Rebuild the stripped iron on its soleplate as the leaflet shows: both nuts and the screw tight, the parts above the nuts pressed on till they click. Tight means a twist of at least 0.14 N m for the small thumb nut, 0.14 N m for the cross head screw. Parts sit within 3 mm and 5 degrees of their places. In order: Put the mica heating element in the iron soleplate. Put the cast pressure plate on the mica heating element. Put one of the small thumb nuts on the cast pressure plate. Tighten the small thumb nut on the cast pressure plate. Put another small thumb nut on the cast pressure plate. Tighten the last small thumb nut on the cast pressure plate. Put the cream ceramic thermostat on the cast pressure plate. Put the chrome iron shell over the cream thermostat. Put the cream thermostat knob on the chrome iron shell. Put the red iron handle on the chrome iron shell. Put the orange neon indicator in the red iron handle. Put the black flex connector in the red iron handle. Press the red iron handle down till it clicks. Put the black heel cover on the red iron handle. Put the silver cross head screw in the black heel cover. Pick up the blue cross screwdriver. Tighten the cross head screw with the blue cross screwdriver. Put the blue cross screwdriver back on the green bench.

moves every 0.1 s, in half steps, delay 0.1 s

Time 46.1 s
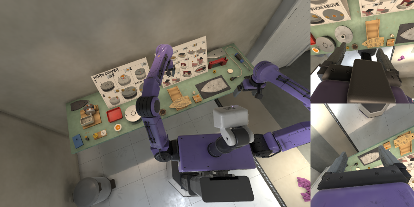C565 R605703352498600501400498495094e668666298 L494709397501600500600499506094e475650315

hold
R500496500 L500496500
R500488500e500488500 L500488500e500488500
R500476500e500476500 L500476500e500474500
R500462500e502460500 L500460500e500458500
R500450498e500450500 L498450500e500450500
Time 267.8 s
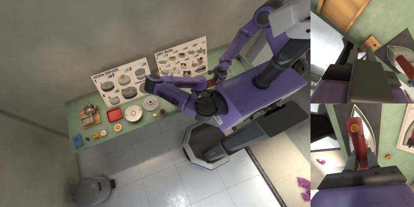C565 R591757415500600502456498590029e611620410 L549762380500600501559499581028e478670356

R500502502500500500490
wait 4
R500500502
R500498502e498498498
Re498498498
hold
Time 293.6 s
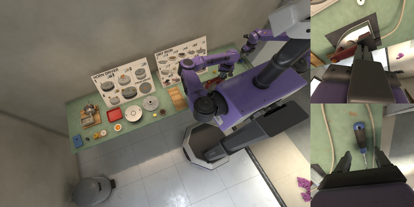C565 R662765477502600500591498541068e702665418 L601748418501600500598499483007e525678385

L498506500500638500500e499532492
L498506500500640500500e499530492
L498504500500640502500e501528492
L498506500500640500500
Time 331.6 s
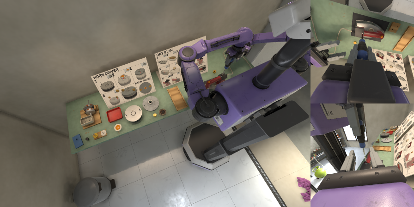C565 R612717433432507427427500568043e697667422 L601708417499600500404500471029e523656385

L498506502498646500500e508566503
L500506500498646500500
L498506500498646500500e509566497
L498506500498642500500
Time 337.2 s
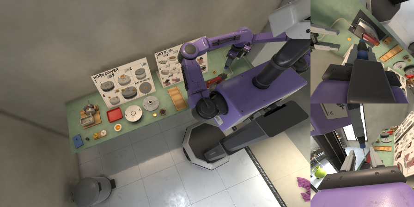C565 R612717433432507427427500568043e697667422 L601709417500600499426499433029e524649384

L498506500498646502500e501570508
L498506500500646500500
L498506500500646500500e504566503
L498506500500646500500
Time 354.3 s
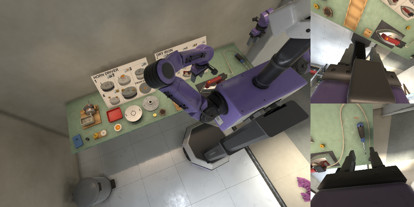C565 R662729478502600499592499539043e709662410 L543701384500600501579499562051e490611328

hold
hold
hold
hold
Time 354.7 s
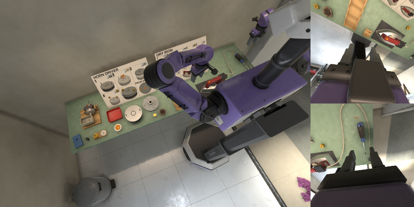C565 R662729478502600499592499539043e709661410 L543701384500600501579499562051e490611328

hold
hold
hold
hold
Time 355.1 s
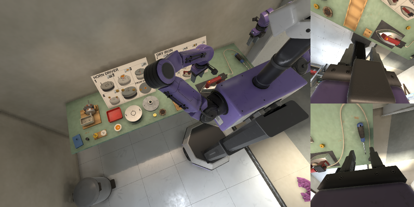C565 R662729478502600499592499539043e709661410 L543701384500600501579499562051e490611328

done
